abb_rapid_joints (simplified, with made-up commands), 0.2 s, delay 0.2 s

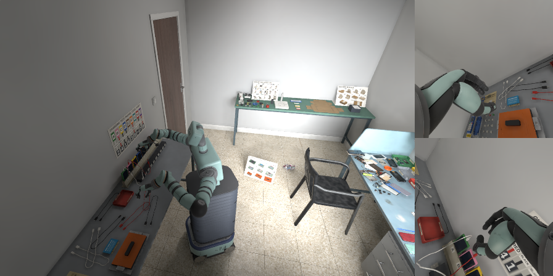R joints 59 68 -16 129 89 -113 91, 500 -238 1143, 34 1 -94, 94 3 34, 8, tips 15 25 90, 15 54 92, 6 36 62. L joints 87 88 -55 131 84 -86 96, 501 237 1146, 35 0 -94, -94 0 -35, 28, tips 13 -19 104, 17 -59 105, 3 -60 105. Torso joints 236. Base. Camera 353 1175 2147, -23 -80 -55, -96 29 -1
T_ROB_R: MoveAbsJ [59.0,68.3,-16.4,129.3,88.9,-112.5,91.3], v10, fine, tool0;
T_ROB_R: g_MoveTo 7.6;
T_ROB_R: Set_thumb [14.8,24.9,90.3];
T_ROB_R: Set_index [14.9,54.1,91.6];
T_ROB_R: Set_middle [5.6,36.1,61.8];
T_ROB_L: MoveAbsJ [87.3,88.4,-55.3,130.7,84.0,-86.2,96.5], v10, fine, tool0;
T_ROB_L: g_MoveTo 28.4;
T_ROB_L: Set_thumb [12.7,-18.7,104.1];
T_ROB_L: Set_index [17.3,-59.2,105.0];
T_ROB_L: Set_middle [3.4,-60.1,105.0];
Set_torso [235.6];
Set_base [0.0,0.0,0.0];

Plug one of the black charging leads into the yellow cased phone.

T_ROB_R: MoveAbsJ [51.3,61.7,-11.0,127.5,89.0,-100.0,63.5], v200, fine, tool0;
T_ROB_R: g_MoveTo 7.9;
T_ROB_R: Set_index [14.9,54.4,91.6];
T_ROB_R: Set_middle [5.6,36.1,61.9];
T_ROB_L: Set_thumb [12.1,-18.4,104.1];
T_ROB_L: Set_index [17.3,-59.3,105.4];
T_ROB_L: Set_middle [3.4,-60.5,105.4];
